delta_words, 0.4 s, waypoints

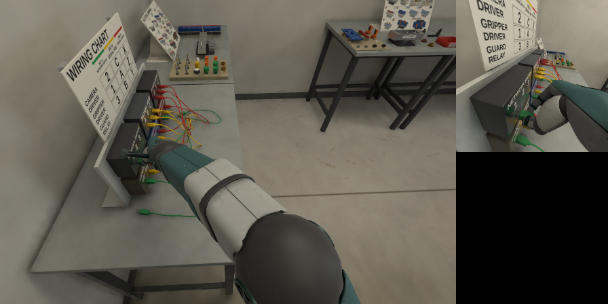R -268 532 433, -59 81 2, 3 0 100, 1, tips 14 36 124, 16 59 125, 7 45 63. Base. Head 53 49. Camera 698, 0 75 66, 100 0 0

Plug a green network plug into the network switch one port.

R left 2 near 3 close 1t508535482i508464479m500500500 B500500500
